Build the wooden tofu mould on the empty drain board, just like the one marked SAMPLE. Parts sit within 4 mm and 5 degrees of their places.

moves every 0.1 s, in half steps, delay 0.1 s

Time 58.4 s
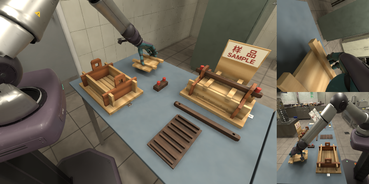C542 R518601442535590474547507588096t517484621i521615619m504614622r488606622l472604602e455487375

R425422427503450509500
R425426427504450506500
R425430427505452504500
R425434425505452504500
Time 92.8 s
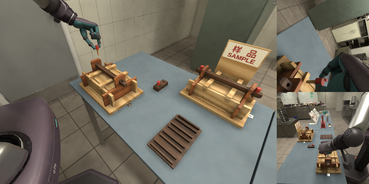C542 R447568414534589470570497571005t515532624i516560626m507545563r490543556l478542550e428475333

R480534491
R494528494
R499516496
hold
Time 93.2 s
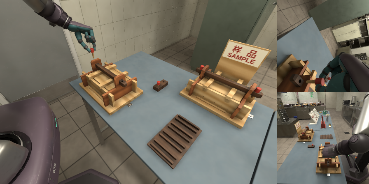C542 R445572414534589470570497571005t515532624i516560626m507545563r490543556l478542550e426477335

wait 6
R501498496
hold
hold
R501498498
hold
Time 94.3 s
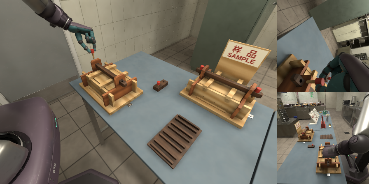C542 R445573413534589470571497571005t515532624i516560626m507545563r490543556l478542550e426477335

hold
R499502497
R498506499503502497500
R496510499504502495500
R496512499506502496500
R496512499
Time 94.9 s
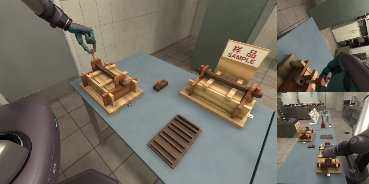C542 R445574414535589470571496570005t515532624i516560626m507545563r490543556l478542550e425478336

R499514497
R499516497
R499516497
R499514497
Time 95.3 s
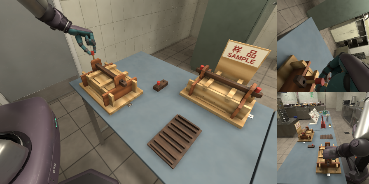C542 R445576414535589472571494570005t515532624i516560626m507545563r490543556l478542550e424479336

R499510497
R501508498
R501508498
R501510498
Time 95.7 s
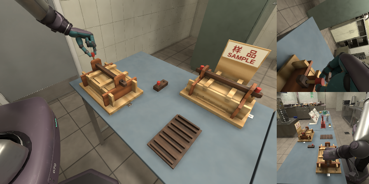C542 R445578414535589472571494570005t515532624i516560626m507545563r490543556l478542550e424479337

R501512498
R501512498
R499514497
R499514496
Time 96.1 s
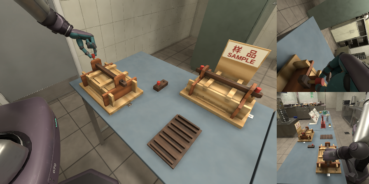C542 R445580414535589472571494570005t515532624i516560626m507545563r490543556l478542550e424481338

R499514496
R501514498
R501514498
R501514498
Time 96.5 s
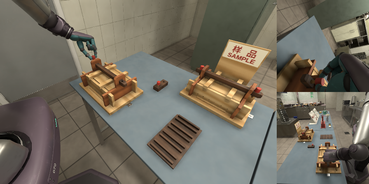C542 R445583414535589472571494570005t515532624i516560626m507545563r490543556l478542550e424482339

R501514498
R501516498
R499516497e489512507
R499514497
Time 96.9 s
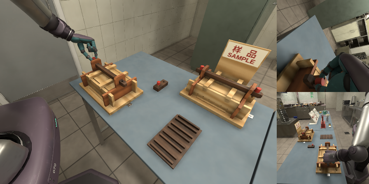C542 R445585414535589472571494570005t515532624i516560626m507545563r490543556l478542550e424483340

R499510497
hold
hold
Rt502507499i501493498
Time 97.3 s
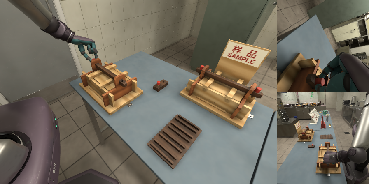C542 R445587414535589472571494570006t515532624i516560626m507545563r490543556l478542550e423484340

R501498498t501503499i501497499
Rt500499500i500501500
R501494498t500497500i500503500
R501488496t500495500i499505500
R501480496t500490500i499511500m500498503r500499504l500499503
R501472496t500493500i499509500m500497505
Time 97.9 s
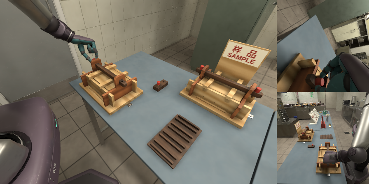C542 R445585414535589472571494570014t515526624i515566626m507544564r490543557l478542551e423483340

R501464498i500505500m500500505r500498507l501498506
R509448497m500500506r500500504l501499503
R523436493501500503500m500501506r500501503l501498503
R558444483506498506500r500500502l501499503
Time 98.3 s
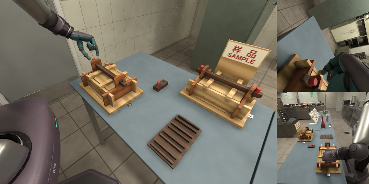C542 R446579414535589472571494570020t515522624i515572626m507543571r490542563l479540556e425479337

R592468475511500512500e546454460
R622494468514500515500m500500501e553458465
R633512465514500515500r500499501l500500501
R638524465516498516500
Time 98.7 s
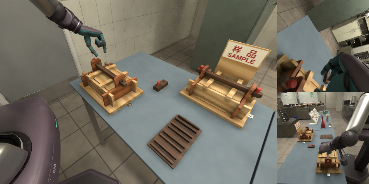C542 R461576410529593477571495570020t515522624i515572626m507543574r490541565l479539559e433472331

R638530463515498518500r500499501
R636534462515500518500
R636536462515500518500r500500501e559498492
R634540463516500516500
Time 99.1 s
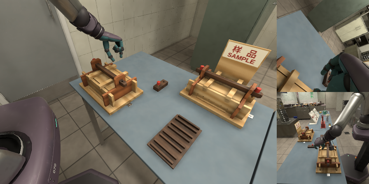C542 R485582405520597486571496570020t515522624i515572626m507543574r490540566l479539559e443470328

R634544463516500516500
R634546463516500516500
R634548463515500518500
R631550465515498518500e578532513
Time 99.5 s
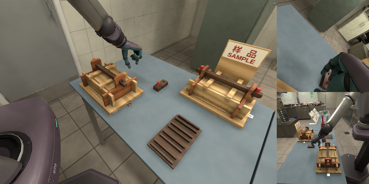C542 R503589400512599493572496570020t515522624i515572626m507543574r490540566l479539559e453472329

R631552465516498516500
R627552465514500515500
R618550467515500513500
R602542472513500513500
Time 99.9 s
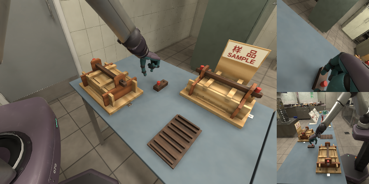C542 R523597396504600500572497570020t515522624i515572626m507543574r490540566l479539559e467478330

R576534478510500509500
R549520486
hold
hold
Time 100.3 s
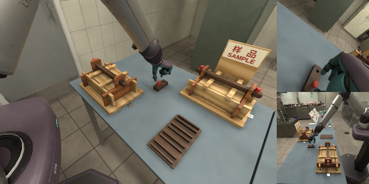C542 R532602393499600504572498570020t515522624i515572626m507543574r490540566l479539559e478482327

hold
hold
R499514497
R499528497502498501500t500505500i500494500
R498538499
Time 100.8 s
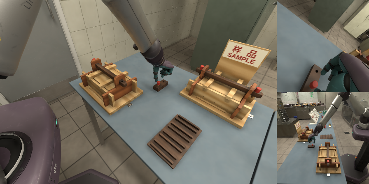C542 R533603393499600504572498570020t515522624i515571626m507543574r490540566l479539559e477484329

R498536499i500494500
R499526497501500498500t500504500i500494500
R499516497t500504500i500494500
R501508498t500504500i500493500
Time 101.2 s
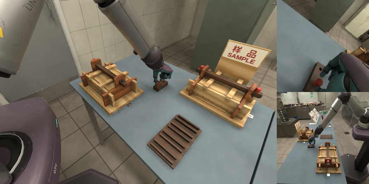C542 R533608394499600505571497570010t515528624i515563626m507543574r490540566l479539559e471488337

R499506497t500504500i501493500
Rt500499500i500496499
Rt501504499i501494498r500500499
R499500497t501510497i501491496m500500497r500500497l501500498
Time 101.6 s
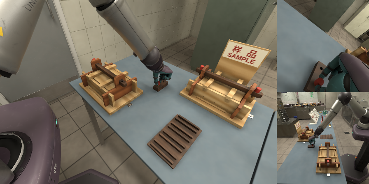C542 R533609394500600505571497570007t515528625i516558626m507543574r490540566l479539559e470489338

Ri501493497
Rt501511497i501492497m500500497r500500497l501500497
Rt501510498m500500497r500500497
R499496497t501509498m500500497l501500497
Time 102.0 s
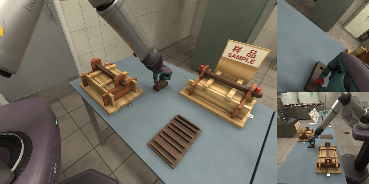C542 R533609394500600505571497570005t515530624i516558625m507543570r490540563l479539557e470489338

R499490497m500500497r500500497
R499478497
R499464497m500500497r500501497l500500498
R497446495
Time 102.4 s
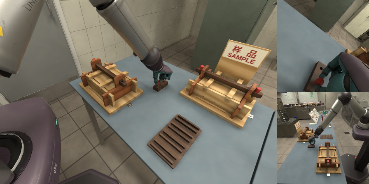C542 R533608394500600505571497570005t515530624i516558625m507544567r490540560l480539554e472487336

R482426490498502499500m500500497r500501498l500501498
R462412479497504497500e514426416
R435406466494506494500e466416430
R409406456490506493500m500501499r500501499l500501499e423414446
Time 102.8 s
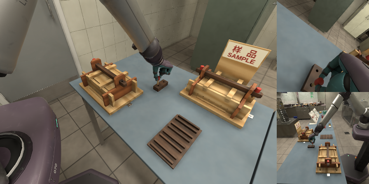C542 R530597392501600504572497569005t515530624i516558625m507544564r490541558l479540552e474477324

R391412448490506493500e409416443
R383418439491506495500e410420435
R378426435r499501499l500501500e415426424
R377432433497500501500e420432415
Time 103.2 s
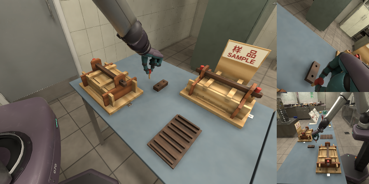C542 R512582383505600499575497566006t515530624i516558625m507545563r490542557l479541551e460464315

R377442433503496505500e426440409
R381450432508494509500
R397462442510492509500
R417474452510494509500
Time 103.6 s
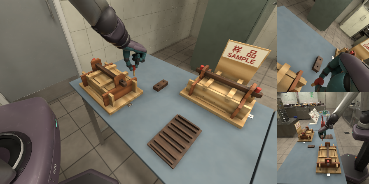C542 R496574375503600501573497568006t515530624i516558625m507545563r490542556l478541551e448455301

R447490468
R470502482
R488506492501498503500
hold
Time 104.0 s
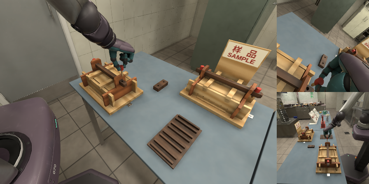C542 R487572371500600504572497569006t515530624i516558625m507545563r490542556l478541551e445453296

hold
hold
hold
R501500496
R501504496
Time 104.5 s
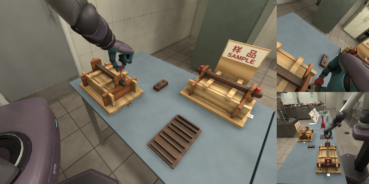C542 R487572370499600505572498570006t515530624i516558625m507545563r490542556l478541551e445453296

R503508497
R504512495499500502500
R504514495
R502514494501500503500
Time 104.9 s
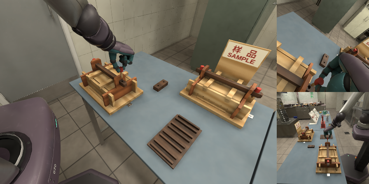C542 R487574370499600504572498570006t515530624i516558625m507545563r490542556l478541551e446454298

R501514496
R499514497
R499514497e498506518
R499514497
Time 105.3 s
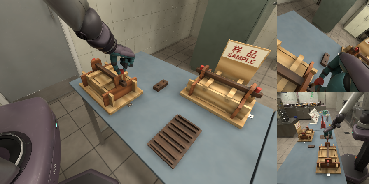C542 R488576370498600505572498570006t515530624i516558625m507545563r490542556l478541551e446454300

R499512497
R499510497
R501508498
R499508497
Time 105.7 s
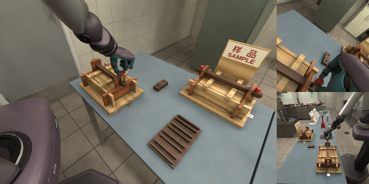C542 R487578370498600505572498570006t515530624i516558625m507545563r490542556l478541551e447455302

R499510497
R499512497
R499514497
R501516498t502510497i501492498
